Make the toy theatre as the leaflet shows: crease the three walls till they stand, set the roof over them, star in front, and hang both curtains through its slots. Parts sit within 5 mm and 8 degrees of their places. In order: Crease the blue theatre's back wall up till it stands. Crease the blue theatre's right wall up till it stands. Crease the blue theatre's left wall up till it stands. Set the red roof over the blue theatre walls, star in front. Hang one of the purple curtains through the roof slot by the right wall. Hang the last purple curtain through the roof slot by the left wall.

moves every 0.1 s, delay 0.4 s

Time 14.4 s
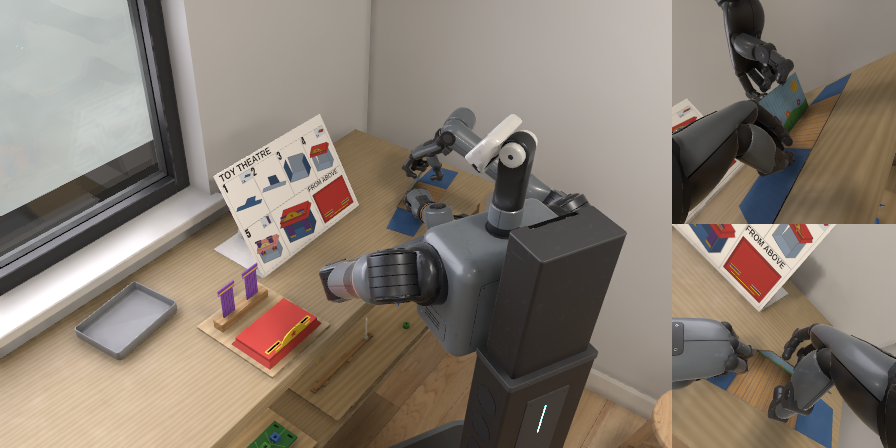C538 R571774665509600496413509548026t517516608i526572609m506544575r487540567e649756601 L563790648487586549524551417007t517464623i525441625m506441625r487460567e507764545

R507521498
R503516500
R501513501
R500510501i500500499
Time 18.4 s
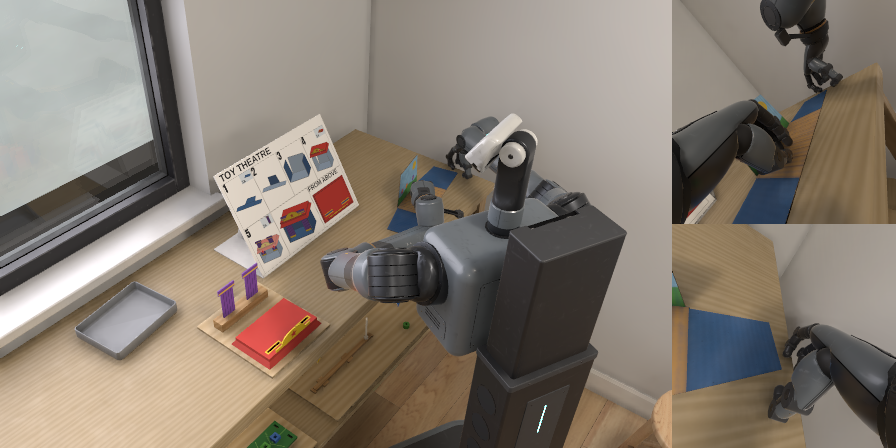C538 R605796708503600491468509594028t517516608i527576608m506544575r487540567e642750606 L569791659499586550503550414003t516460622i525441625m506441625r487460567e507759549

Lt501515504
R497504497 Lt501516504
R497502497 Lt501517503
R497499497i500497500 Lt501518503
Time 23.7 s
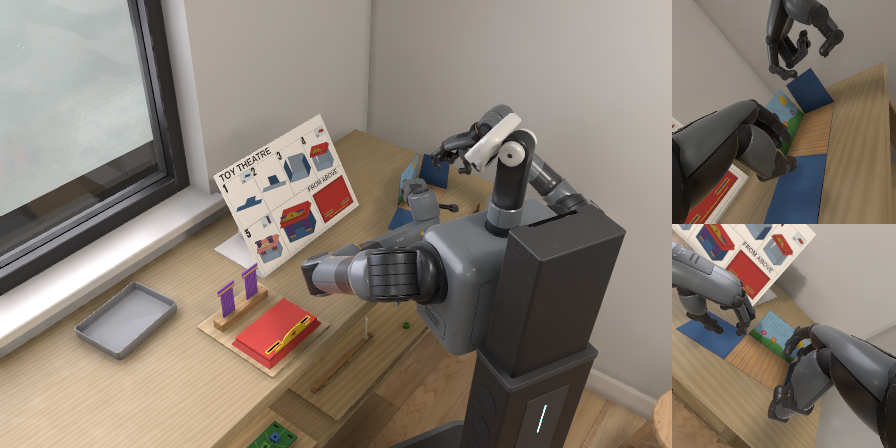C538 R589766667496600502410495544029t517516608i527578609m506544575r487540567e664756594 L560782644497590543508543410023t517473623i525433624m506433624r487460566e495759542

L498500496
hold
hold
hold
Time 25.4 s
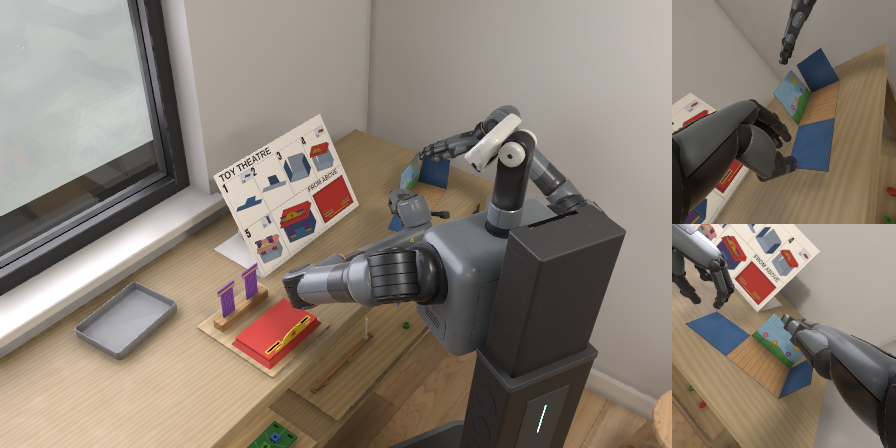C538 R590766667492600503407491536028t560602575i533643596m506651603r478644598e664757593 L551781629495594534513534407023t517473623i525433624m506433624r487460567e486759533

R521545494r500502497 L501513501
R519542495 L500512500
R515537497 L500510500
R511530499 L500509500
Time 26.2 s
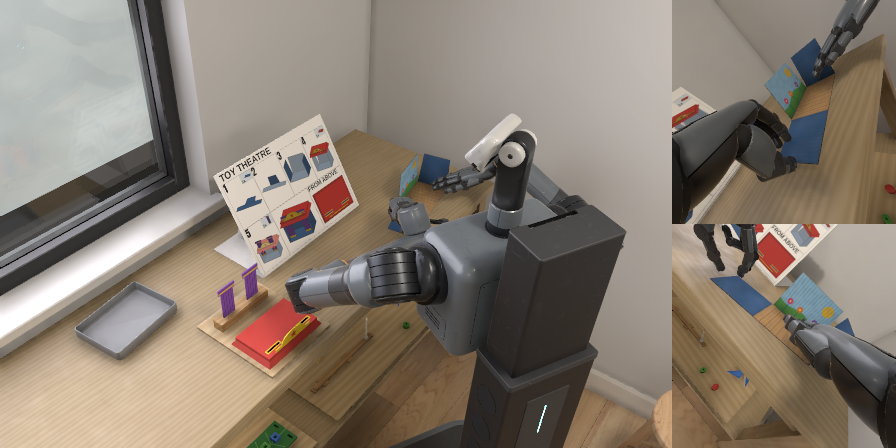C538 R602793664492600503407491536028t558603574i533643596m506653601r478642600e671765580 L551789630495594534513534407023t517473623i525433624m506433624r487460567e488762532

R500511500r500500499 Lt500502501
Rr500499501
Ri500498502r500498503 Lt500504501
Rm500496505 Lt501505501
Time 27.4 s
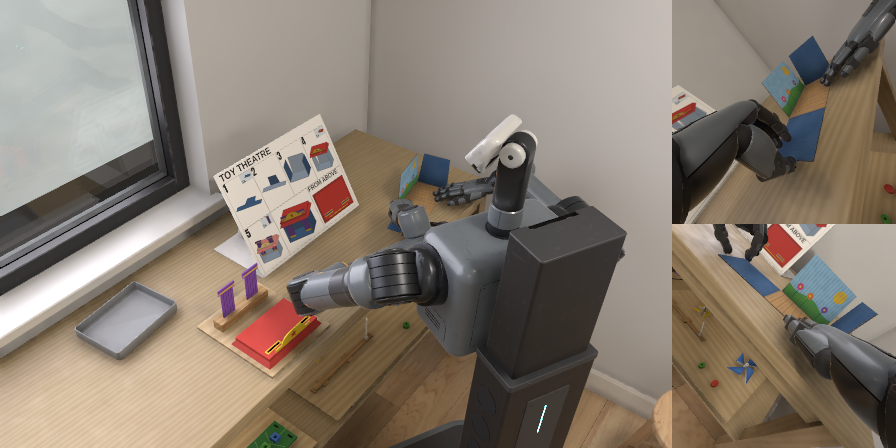C538 R604803664489599506407487535031t558603574i533644595m506657597r478645596e671768576 L552790631495594534513535407024t516473623i525433624m506433624r487460567e489763532

Rm500491510 L501500504t502501501
Rm500490510 L501498504t502500501
Ri500496504m500490511 L501494503
L502488503501500500500t502497500
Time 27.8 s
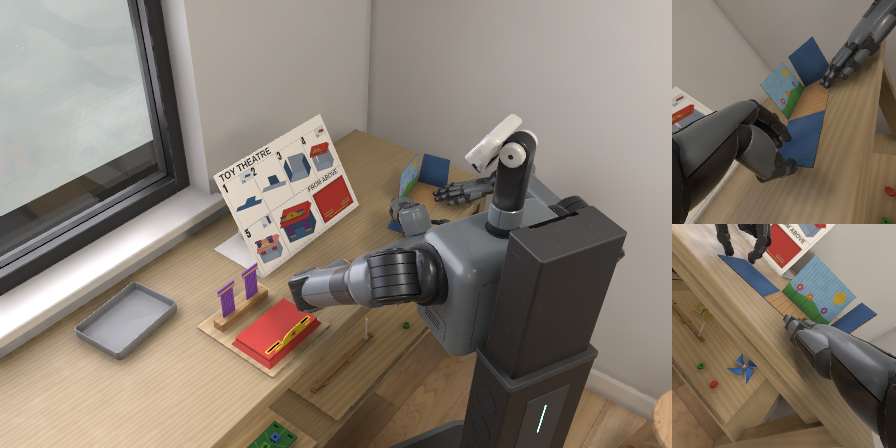C538 R604803664488599506407487535030t558603574i533643596m506656598r478645596e671768576 L552790632495594534513534407026t516476624i525433624m506433624r487460567e489762534

Ri499496504m500490511 L502484503502500500500t502496499
Ri500497504m500489511 L503479506504500500500t502494499
Rr500498502 L505475509506500500500e501493509
Rm500489511 L508471514508500501500t503492498e504491513
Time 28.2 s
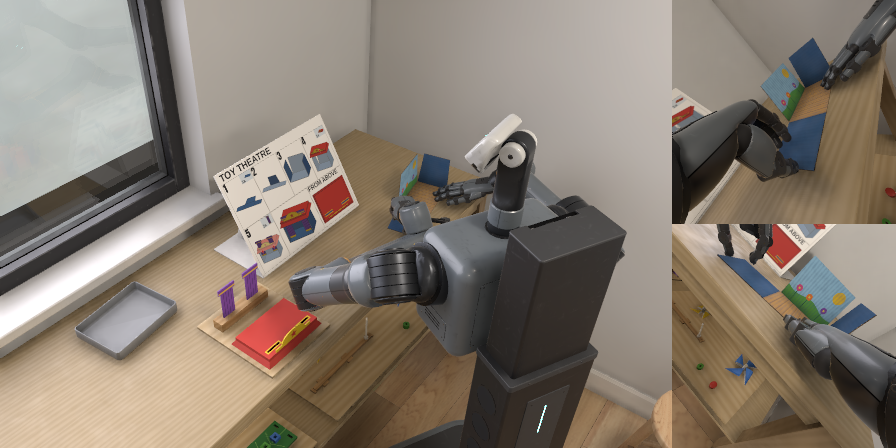C538 R604803664488599506407486535029t558603574i533642596m506655599r478644598e671768576 L553789633495594534513534407029t517478625i525433624m506433624r487460567e490761535

Rm500489511r500499501 L511470519509500501500t503491498e508491516
Ri500498503 L513473525510499501500t504489498
Rm500489512 L515479530510499501500
R501509499i500498502r500499500 L516490535509500501500t505491499
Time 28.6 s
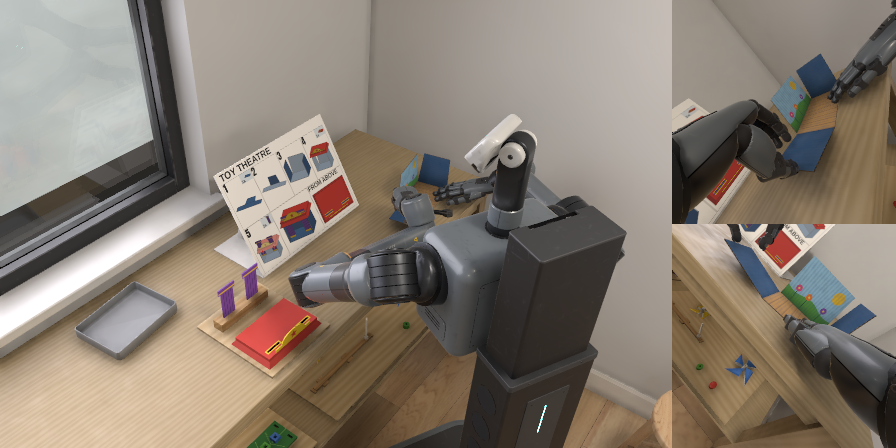C538 R604803664488599506408486536028t558603574i533642597m506654600r478643598e671768576 L554779635495592539513539409030t516479625i525433624m506433624r487460567e490759537

R501507499m500488512 L516499538509500501500
R501505499m500489511 L515507539t501501501
R501504499m500489511 L516511540t499506502e527492520
R501504499m500489511r500501500 L515515537t497511503e527491518
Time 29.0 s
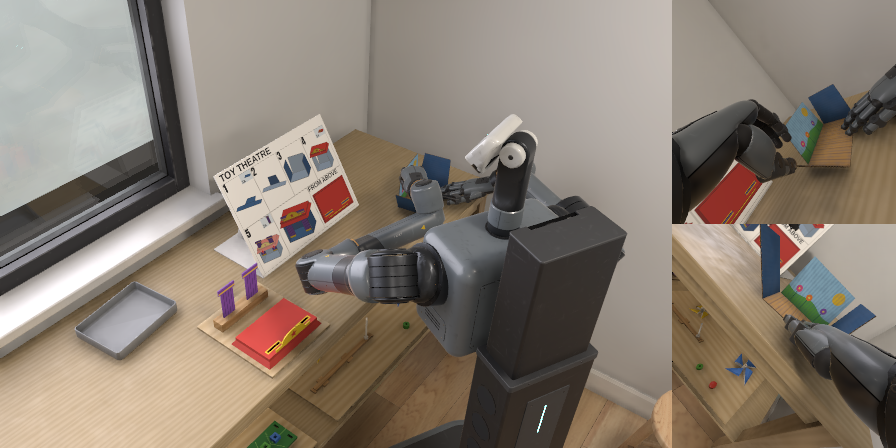C538 R604802664488599506408486536029t558603574i533642597m506654600r478643598e671768576 L559766643493586551512552415022t517472623i525433624m506433624r487460567e494756544

R502503499i500500499m500489510r500502499 L513520532t496514503e526495514
R502502499i500501498 L509521524t495516503e522498509
R501501499m500490509 L506520518t494518504e517499505
R501497499i500502497 L505512512501500500500t496509501
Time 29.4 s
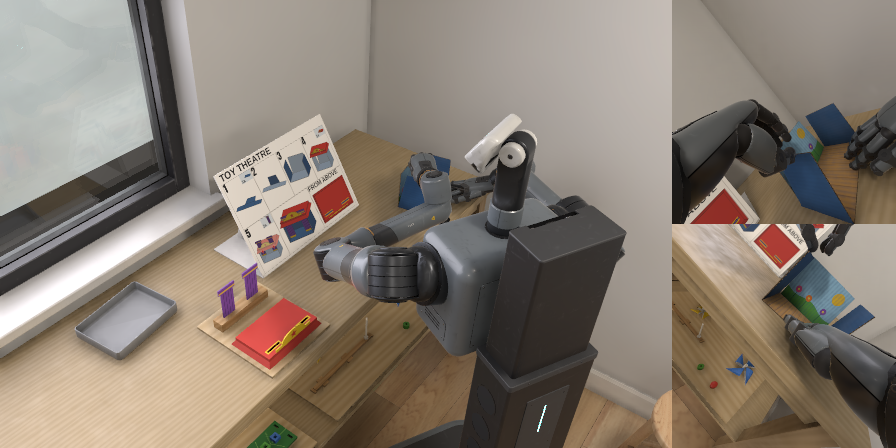C538 R604802664488599505408487536027t558603574i533640600m506653602r478642598e671768577 L567765659492581558511558419011t522461621i525433624m506433624r487460567e505753553

R502494498i500502496m500493507 L504509507
R505493497i500503495 L503506505t499501500
R510493496 L502506504t500499500
R523492495m500500501 L502508505t500497500
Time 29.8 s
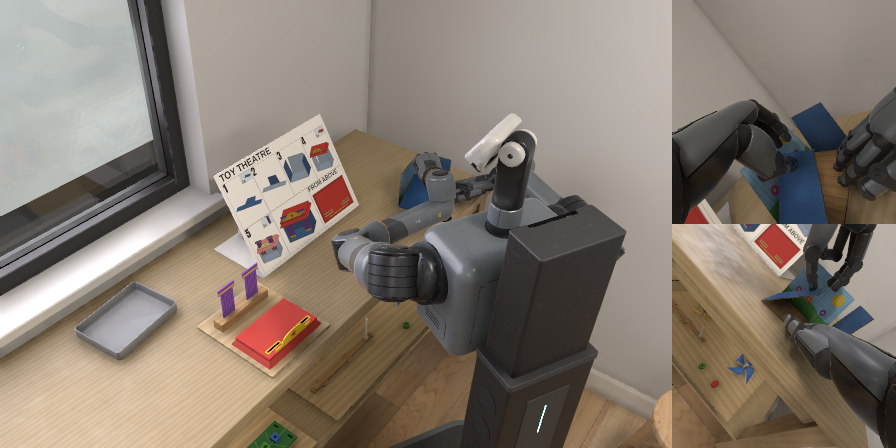C538 R604801664490599505407489536025t558603574i533639601m506650604r478644597e671767577 L571773670492581558512558419026t517476624i525433624m506433624r487460567e515751557

R536490497m500505496 L503511506t501496500
R540491511m500507493 L504515507t501496500
R536493525 L504519507t501497500
R526492530m500504495 L503519506
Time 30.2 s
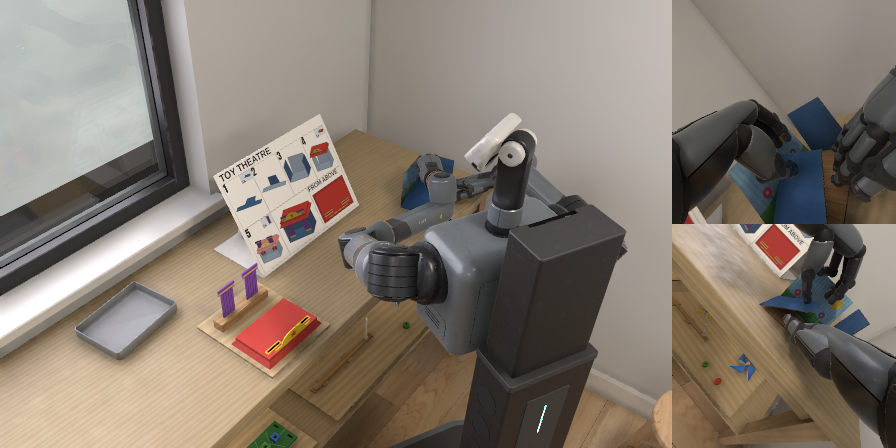C538 R607798663491600503407491536022t558603574i533639601m506644610r478644597e673766577 L573776673492581558512559420030t515479624i525433624m506433624r487460567e518751558

R516490527 L502516504t501498499e506497503
R508492516 L500512501e501494504
L499508500e500496503
R500500500
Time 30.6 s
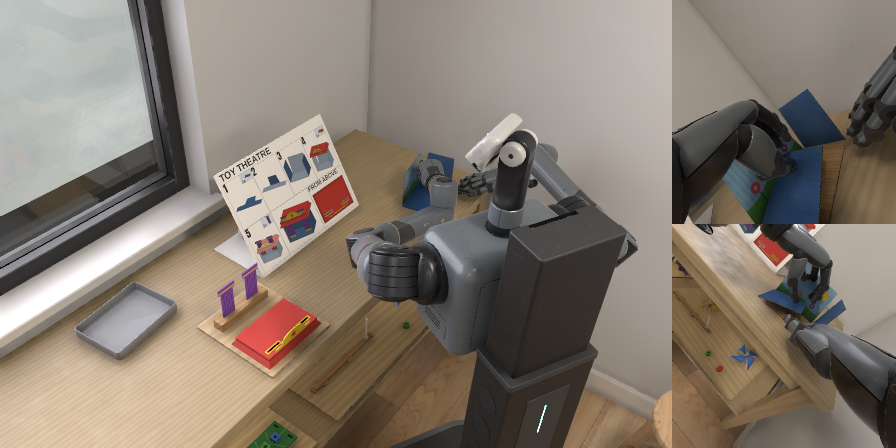C538 R623794667492600503407491536026t558603574i533640600m506651604r478644597e678762577 L574782675492581558511559420025t516475624i525433624m506433624r487460567e523752559

Lt500504501
Lt500506501
Lt500507502
Lt500508502
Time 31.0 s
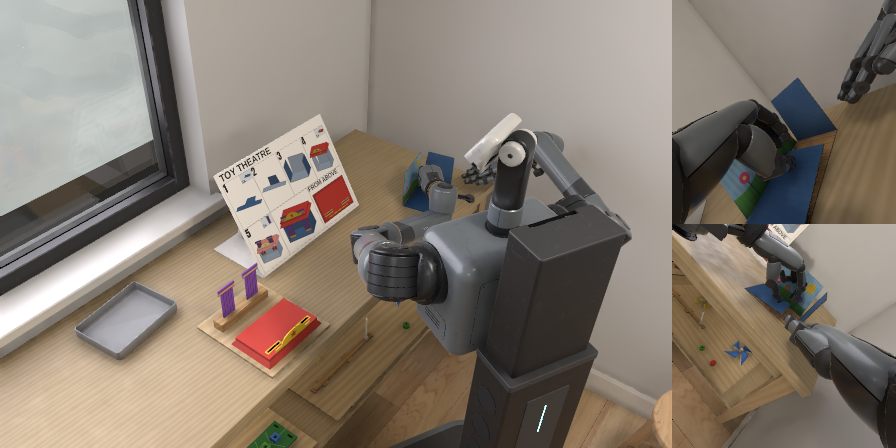C538 R627791675492600503407491536027t558603574i533640600m506653601r478644597e676758583 L575787676492581558511559420020t517470622i525433624m506433624r487460567e524751560

Lt500509502
L500504501
R500501501 Lt500510502
Lt499511502
Lt499512502
hold
Lt499513502
R498494503 L499501501t499514502
R496481507 L499495501
R495471509 L500482500t499514502
R495469509 L500467499
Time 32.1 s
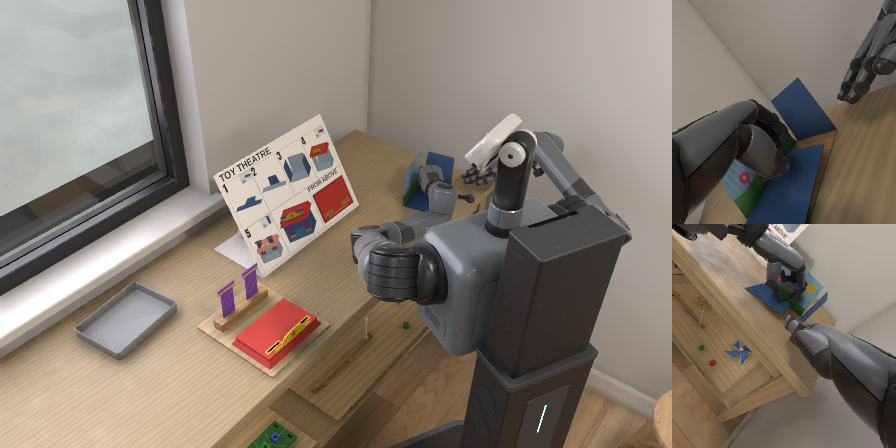C538 R627791675492600503407491536027t558603574i533640600m506653601r478644597e676759583 L575787676492581558511559420020t517470623i525433624m506433624r487460567e524750560

R497477506 L500455499t500497500e489484506
R499489502 L500450500t501491499e490481507
L500459500t501491499e493485506
L500480500
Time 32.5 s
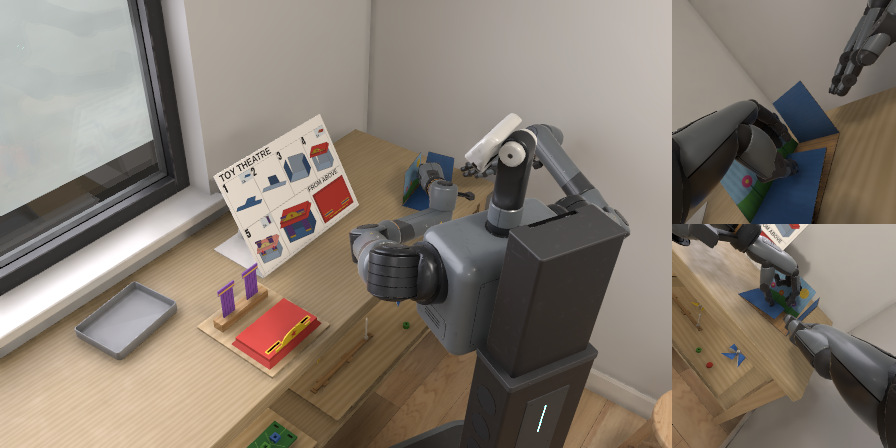C538 R626784677492600503407491536027t558603574i533640600m506653601r478644597e675756586 L575783677492581558511559420031t516481625i525433624m506433624r487460567e523750560

L500495500
R499500500
hold
hold
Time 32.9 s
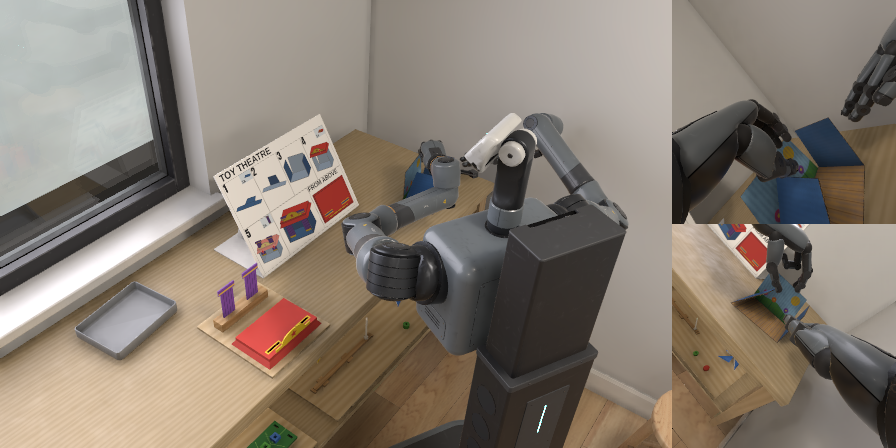C538 R625778679492600503407491536027t558603574i533640600m506653601r478644597e674754588 L575764676492581558511559420027t517476624i525433624m506433624r487460567e519743563

R500500500
hold
R500499499
hold
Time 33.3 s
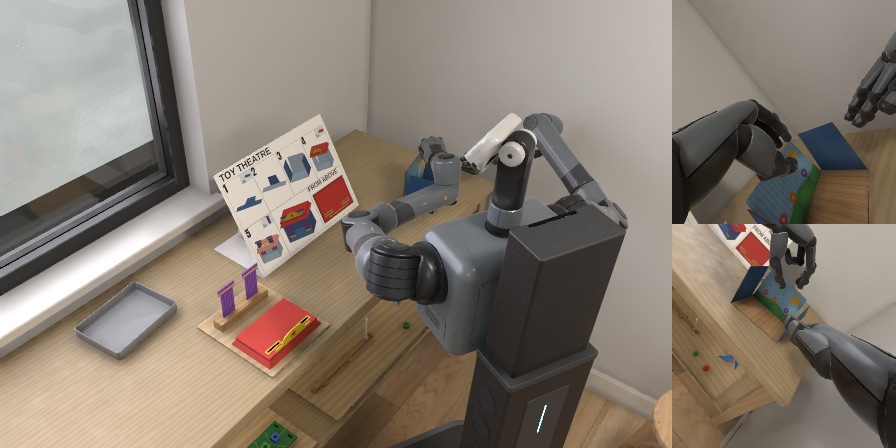C538 R625778679492600503407491536027t558603574i533640600m506653601r478644597e674754588 L575763677492581558512559420025t517474624i525433624m506433624r487460567e519743563

hold
R500500500
Ri501504495
Rt511492504i500499500m500498502r500498502
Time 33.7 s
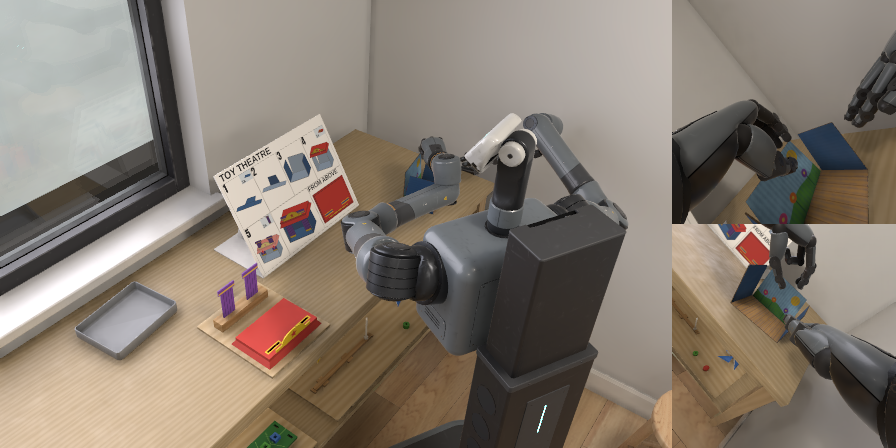C538 R625778679492600503407491536027t558603574i533640600m506653601r478644597e674754588 L575763677492581558512559420025t517474624i525433624m506433624r487460567e519743563

Rt523467520i498487512m500487511r502480514
Rt513438538i497474520m500474519r507430519
Rt479416544i497474517m500464518r508405485
Rt445419530i498482510m500471512r506426452
Rt447446510i499490504m500482504
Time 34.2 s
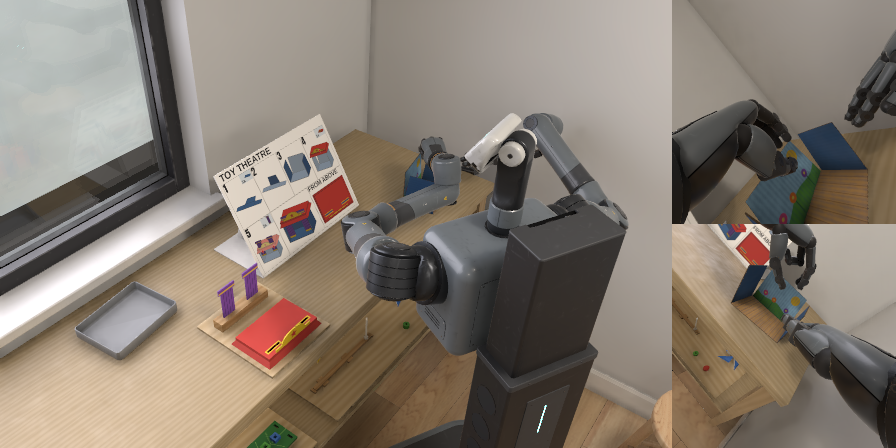C538 R625778679492600503407491536030t565599576i533638602m506651603r478642599e674754588 L575763677492581558512559420025t517474624i525433624m506433624r487460567e519743563

Rt470472498m500492501
Rt487488497r500500494
Rt494495498
Rt496498499
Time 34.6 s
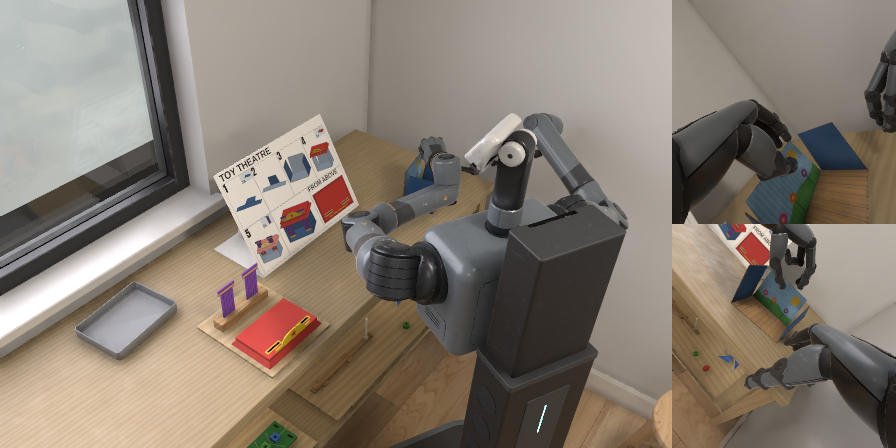C538 R625778679492600503407491536089t540505625i529609622m506613624r487541578e674754588 L575763677492581558512559420025t517474624i525433624m506433624r487460567e519743563

hold
hold
hold
hold
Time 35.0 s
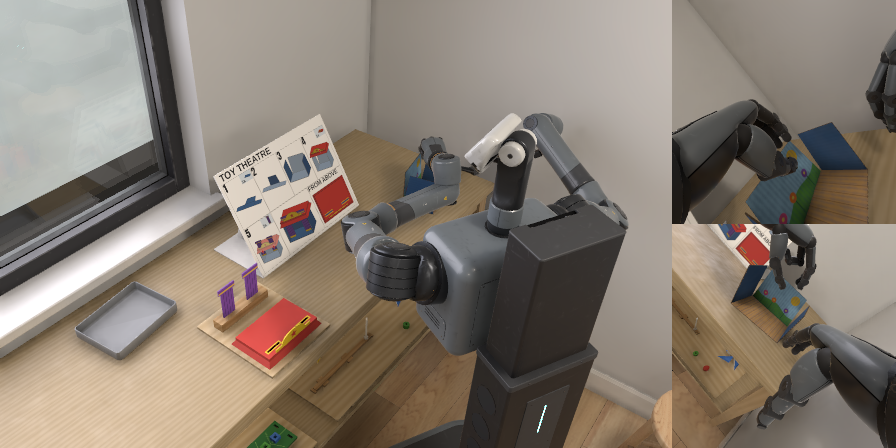C538 R625778679492600503407491536096t518487622i529606623m506607624r487540567e674754588 L575763677492581558512559420025t517474624i525433624m506433624r487460567e519743563

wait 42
L491495493500499500500
L480489484500497500500
L468487475500495500500
R498498498t499507502i499492502m500497500 L462487470500494500500e463505485
R491493493500503501500t499512502i499486502m500491500 L458487467500493500500e461504482
R482488486499505502500t500514502i498484501m500488500 L458488466499493501500e463504479
R472484477497508503500i499488500m500488500 L457487466499493501500e466504478
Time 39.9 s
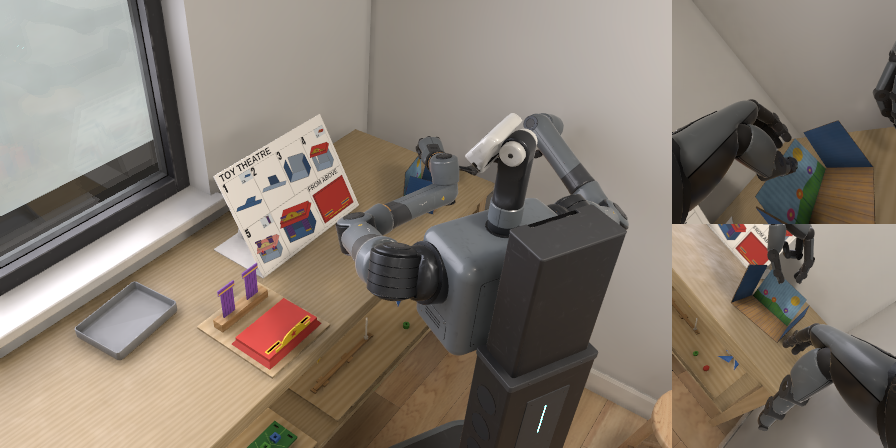C538 R625778679492600503407491536096t517487621i529606623m506607624r487540567e674754588 L571761673491581558513559420025t517474624i525433624m506433624r487460567e514744561

R464483470497511504500i499489500m500488500 L457487467500493500500e468503476
R460483467497512505500i499488500m500488500 L457488466500493500500e471503475
R460482467496512505500t499503498i499489500m500488500 L458488466499493500500e472502473
R459482468496512505500t499507499i499488500m500488500 L458489466499492500500e472499472
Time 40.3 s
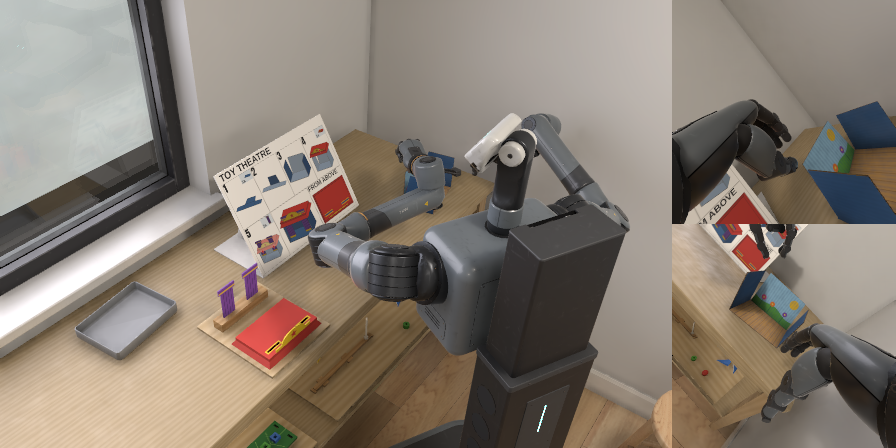C538 R621776676491600503409490540082t517497623i528592625m506599624r487540567e675755587 L554756660486581557520559422025t517474624i525433624m506433624r487460567e498746553

R459483468496511505500t500510500i499494500m500488500 L457490467499492501500
R458485469496511505500t500511500i499494500m500489500 L457491466499493501500
R456486471496512505500t500511500m500495500 L457492466499493500500e475497464
R454487472497512505500t500511500m500496500 L456493466500493500500e476494461
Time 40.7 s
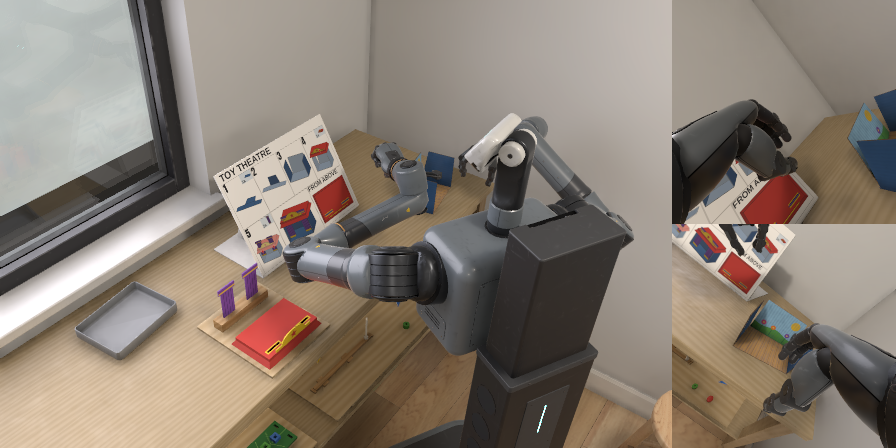C538 R604768662485599500418487555060t517504624i526577625m506583625r487540567e676759581 L536750645480581556528559424025t517474624i525433624m506433624r487460567e485747542

R453488474497511505500t500502499i500498499 L456494466500493500500e478492459
R452490476496511505500t501510498i500494498m500493498r500500498 L457495466499493500500e480491456
R451492478496511505500t500504500i500501500m500499500r500500501e465509514 L457496466499494500500e483488454
R449493480497511505500t500506499i500499500m500498499r500500499 L457498466499494501500e485484450
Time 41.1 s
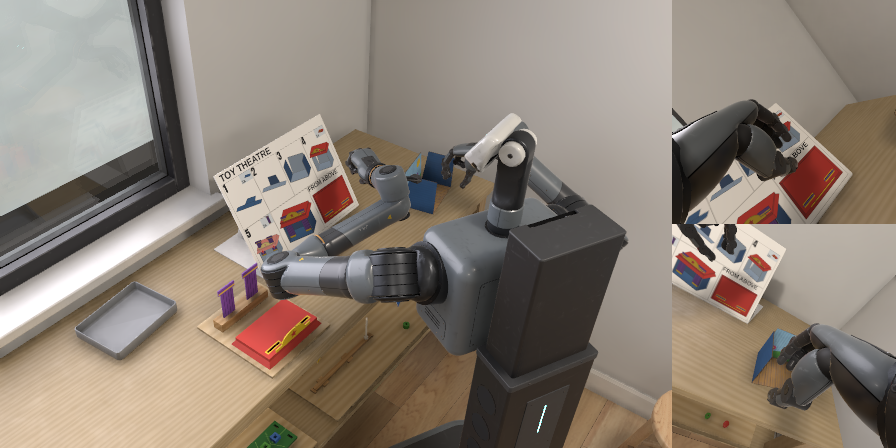C538 R586761649477597498430485570036t517517624i525569625m506570625r487540567e673762582 L517746631475581553536559427025t517474624i525433624m506433624r487460567e474747528

R448495482497511505500t501513497i500495499m500495498r500500497 L457499466500493501500e488481449
R448497484497511504500t500499501i500502501m500502501r500500501 L457500466500493500500e492477447
R448499486497510504500i500504501r500500502 L457501466500494500500e496469444
R447499488497510504500t499493502 L457502466500494500500
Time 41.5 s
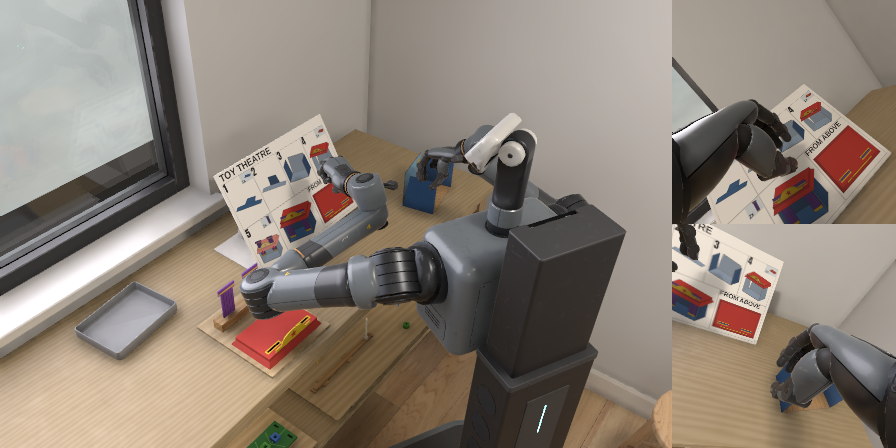C538 R565757638470595498444484581023t517526623i525565624m506565624r487540566e661766587 L498744616470581550542558431025t517474624i525433624m506433624r487460567e465743509

R448500488497510504500 L459502467500494500500
R454500490498508504500 L465503472499495500500e509452458
R462500491498507504500 L472503477499496500500e511477468
R467501493498506503500 L474503479500497500500e512510470
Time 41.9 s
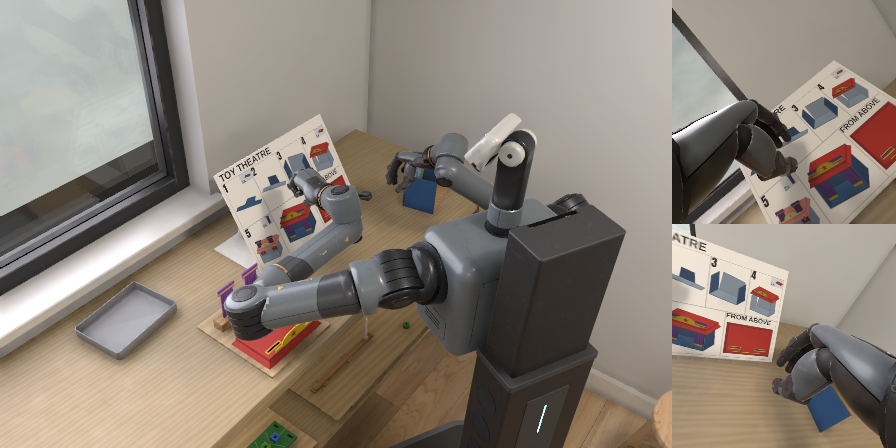C538 R542755631464593499459485590022t517528623i525567625m506566624r487540566e642767593 L479744601465581547549558435025t517474624i525433624m506433624r487460567e461732485

R471503494499506502500 L466503474500495500500
R475504494499505502500 L459503468500494501500
R485503496 L456503466500494501500e524528465
R495501499500501501500 L458504467500494501500e523519471
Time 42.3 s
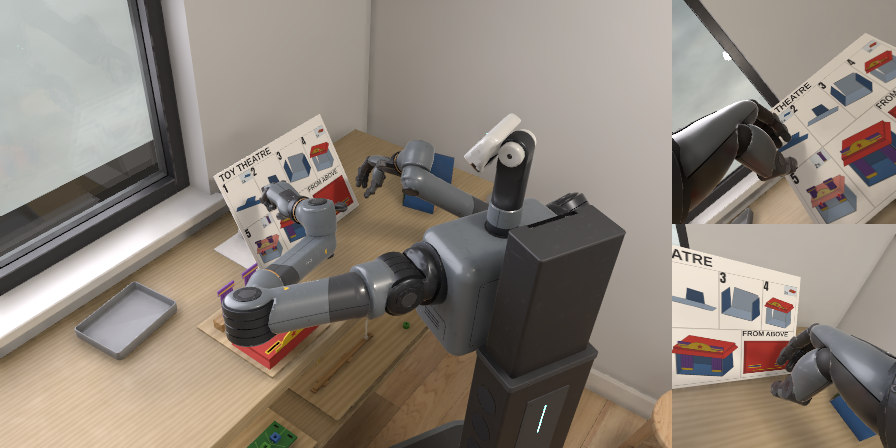C538 R522755627459591500471487595026t517526624i525568625m506568625r487540567e623766594 L464744588462581544553558438025t517474624i525433624m506433624r487460567e465716466

L467505474500495501500e518512478
L477506482500496500500
L487504490
hold
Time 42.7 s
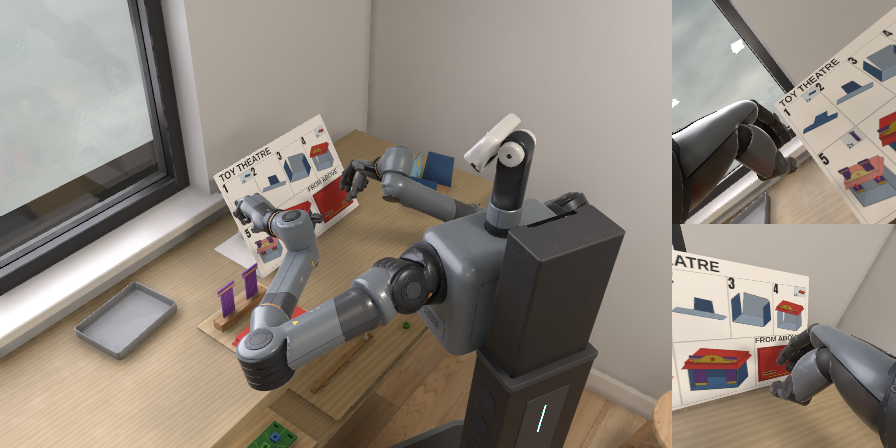C538 R511757625457590501478488597026t517526624i525568625m506568625r487540567e614765593 L447746575459581542557558442025t517474624i525433624m506433624r487460567e473729451

R501500500
hold
hold
hold
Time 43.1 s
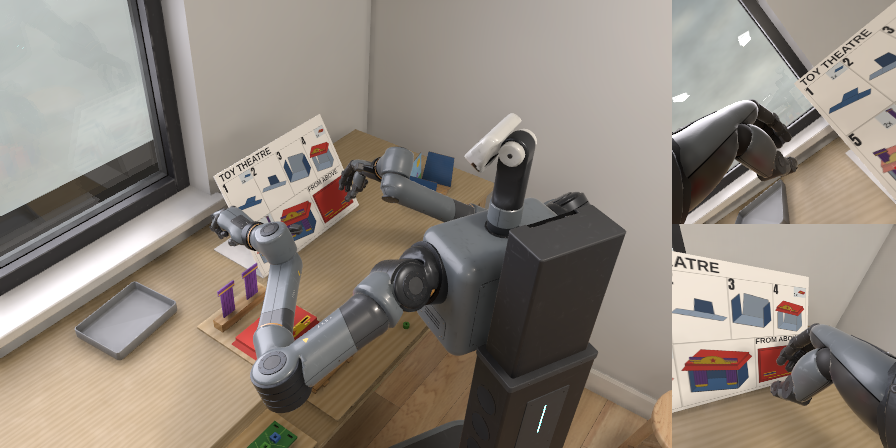C538 R511756625456590502479488597026t517526624i525568625m506568625r487540567e614765593 L437748567457581539560558445025t517474624i525433624m506433624r487460567e479733444

B499500503
B494500514
B487500531
R499499497 L500499497 B480499549
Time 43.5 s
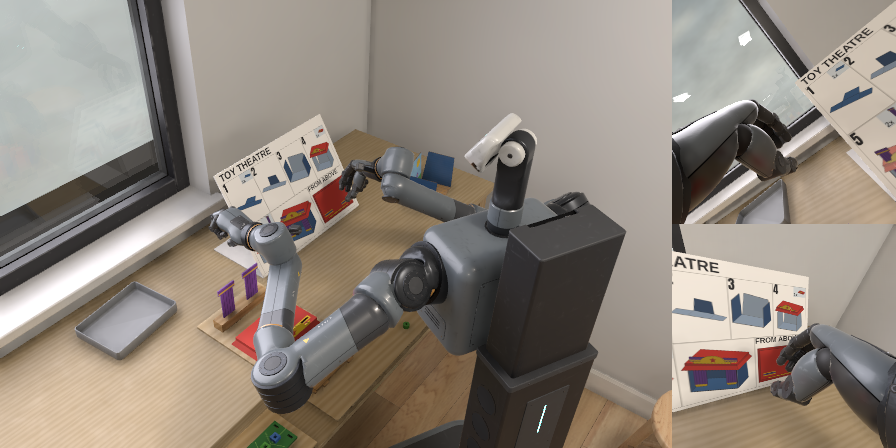C538 R511756625456590502479488597026t517526624i525568625m506568625r487540567e614765593 L436748567457581539560558446025t517474624i525433624m506433624r487460567e479733444

R499498495 L500499495 B475499562
B472498569
B471498571
L501500500 B471498569
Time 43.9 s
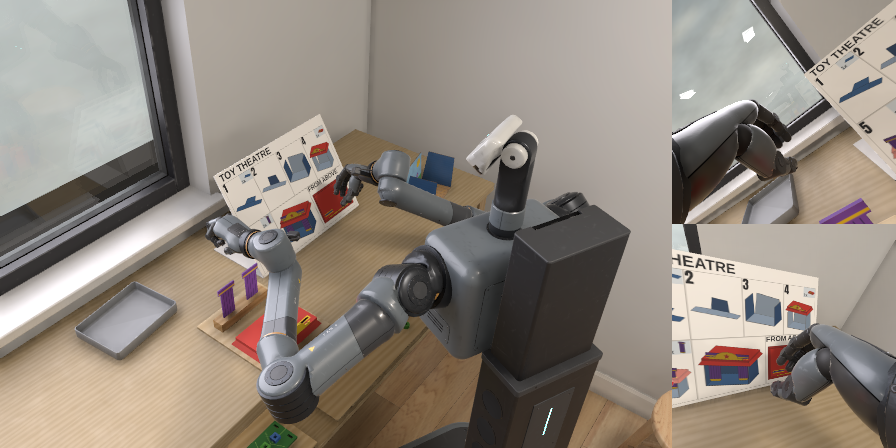C538 R506757618456590499473488596026t517526624i525568625m506568625r487540567e612765592 L435748556455581536563558449025t517474624i525433624m506433624r487460567e483733438

L500500500 B474498562
B478499552
L500500502 B484499537
R500501503 B491499519
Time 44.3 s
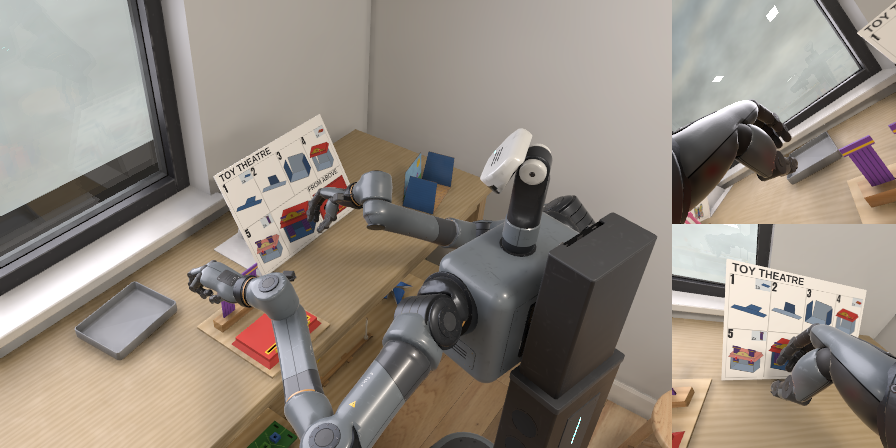C538 R490757587457590491455488588026t517526624i525568625m506568625r487540567e599765584 L433748512449581527572558463025t517474624i525433624m506433624r487460567e503733408

L500500504
R500501503 L499500504499500500500
hold
hold
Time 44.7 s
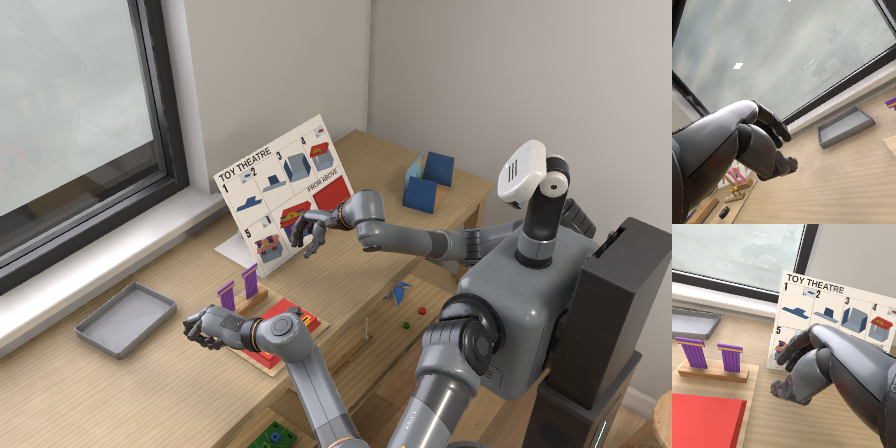C538 R483756564459590485443487581026t517526624i525568625m506568625r487540567e590765576 L437748481445581520577558473025t517474624i525433624m506433624r487460567e523733387

hold
R500500500
hold
hold
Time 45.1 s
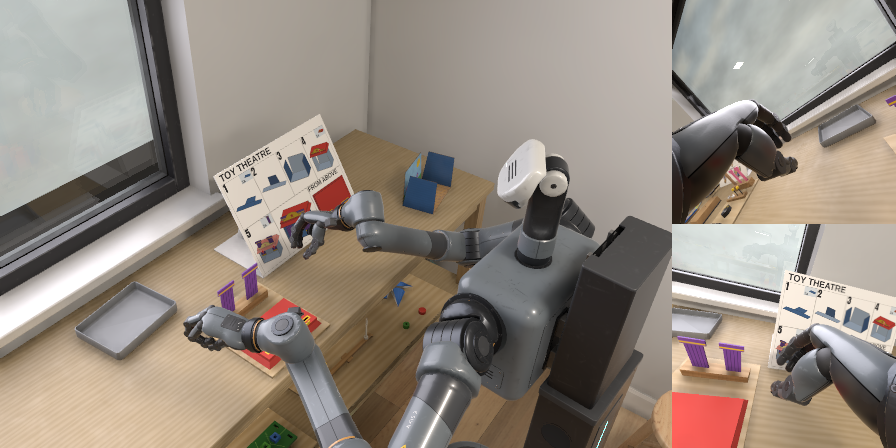C538 R483757565459590485443488581026t517526624i525568625m506568625r487540567e590765575 L437748482445581519577558473025t517474624i525433624m506433624r487460567e524733386

hold
R499502488500497500500 B500500500
R497505474500495500500
R495510460500492500500e495503492
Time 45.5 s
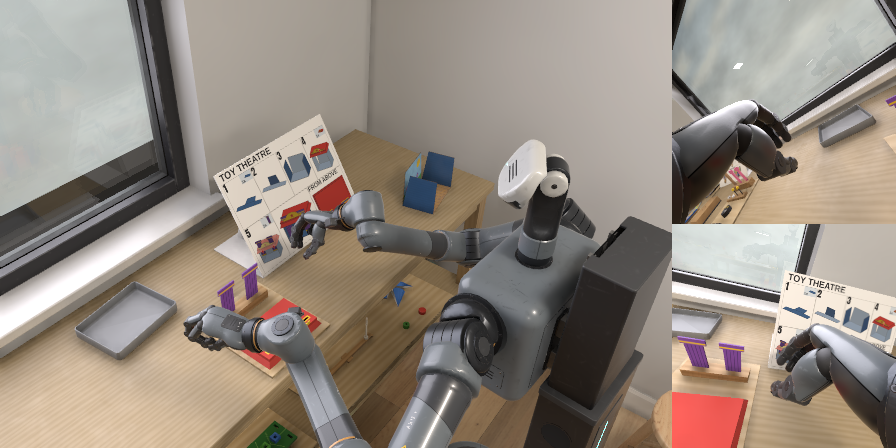C538 R483757565459590485443488581026t517526624i525568625m506568625r487540567e590765575 L437748482445581519577558473025t517474624i525433624m506433624r487460567e524733386

R494514451500490500500e495497499
R494516448500490500500e493494500
R494517449500490500500e490491501
R494517448500490500500e487487502
R494517450500491500500e484482505
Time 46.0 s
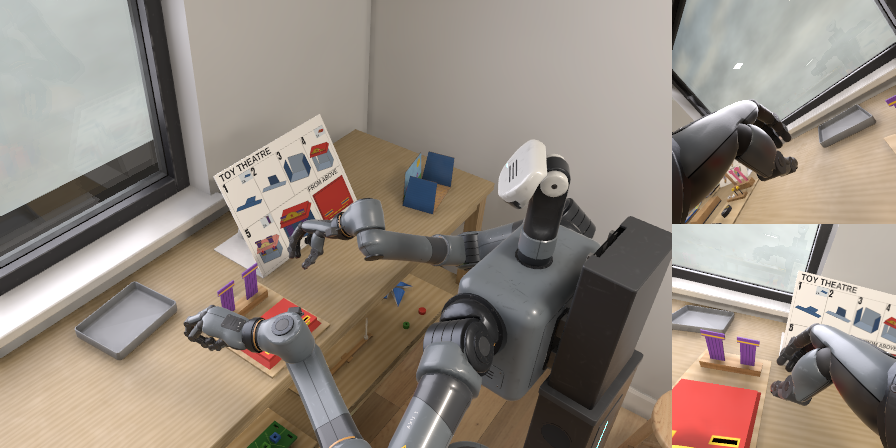C538 R482759555460590482437488577026t517526624i525568625m506568625r487540567e589766573 L437748482445581519577558473025t517474624i525433624m506433624r487460567e524733386

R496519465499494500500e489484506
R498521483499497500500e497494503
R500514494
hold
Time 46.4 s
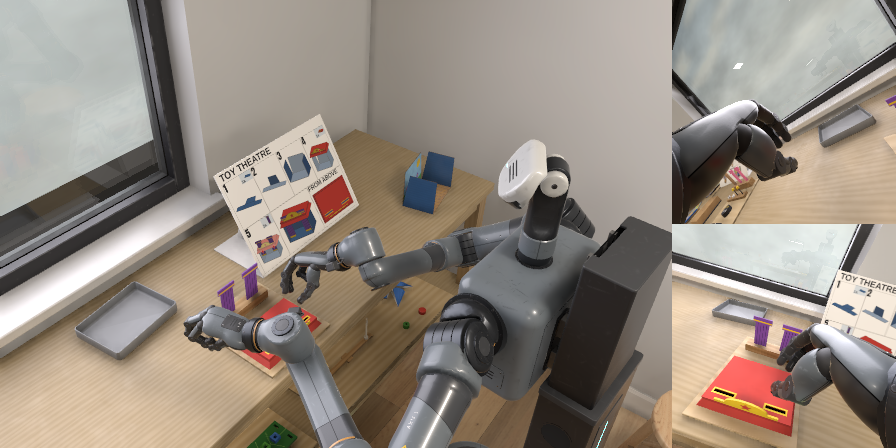C538 R479766532463590477426487567026t517526624i525568625m506568625r487540567e585762574 L437748482445581519577558473025t517474624i525433624m506433624r487460567e524733386

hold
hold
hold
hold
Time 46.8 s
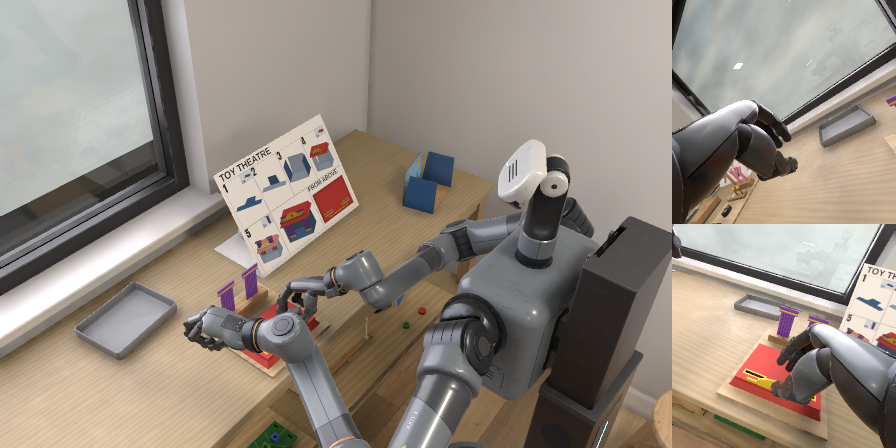C538 R478774522465590474423488562026t517526624i525568625m506568625r487540567e582758575 L437748482445581519577558473025t517474624i525433624m506433624r487460567e524733386

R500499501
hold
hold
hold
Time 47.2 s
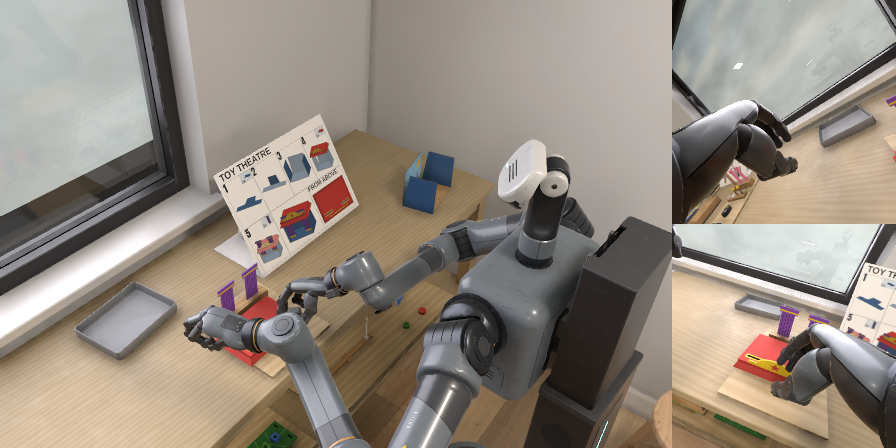C538 R478774522465590474423488562026t517526624i525568625m506568625r487540567e582758575 L437748482445581519577558473025t517474624i525433624m506433624r487460567e524733386

R490500502
R480501504t500503500i500497500m500497500
R476507505500499500500t500505499m500498499
R478512505t500503500m500498500
R487514503t500503499i500498499m500498499
R496515501t501512497i499494498m500494498r500500498
